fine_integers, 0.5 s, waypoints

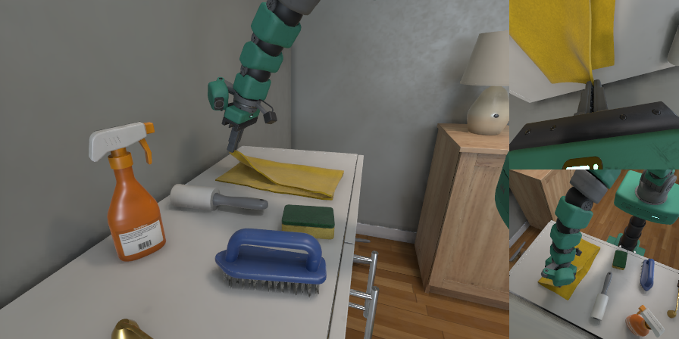R 695 -216 88, 39 -3 -92, 7 100 0, 3. Camera 354 418 302, 37 -85 -37, -92 -38 -5
69474,-21636,8798,1027,27386,-153,262

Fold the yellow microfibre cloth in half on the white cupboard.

70916,-18671,5432,294,27167,-73,0
